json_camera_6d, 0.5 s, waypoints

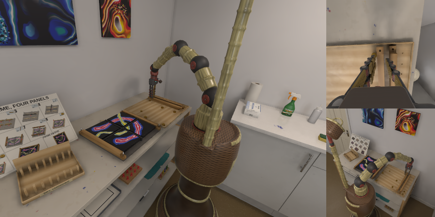R -107 -135 1572, -10 89 45, 52 -34 78, 33. Base. Camera 1515, 10 -89 -45
{"arm": {"position": [-0.107, -0.135, 1.572], "rotation": [-0.849, -0.314, 0.425, 0.519, -0.340, 0.784], "gripper": 0.033}, "base": [0.000, 0.000, 0.000]}

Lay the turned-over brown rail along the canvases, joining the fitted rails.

{"arm": {"position": [-0.011, -0.125, 1.515], "rotation": [-0.849, -0.314, 0.425, 0.519, -0.340, 0.785], "gripper": 0.030}, "base": [0.000, 0.000, 0.000]}
